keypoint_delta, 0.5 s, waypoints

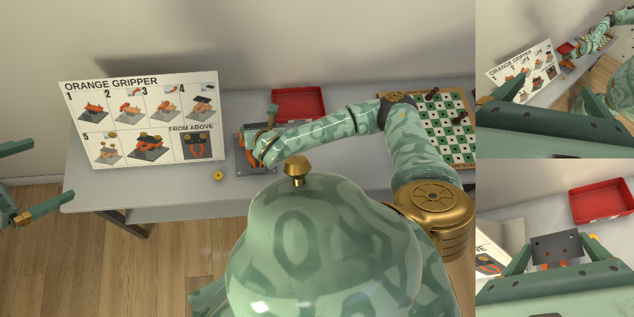R 62 879 453, -7 76 65, 100 0 10, 95. L -330 527 194, 55 57 60, 67 13 -73, 110. Base. Camera 993, -1 93 38, 100 1 0

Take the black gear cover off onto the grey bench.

R618537475490500482463500511 L501500500500499501498501500 B500500500
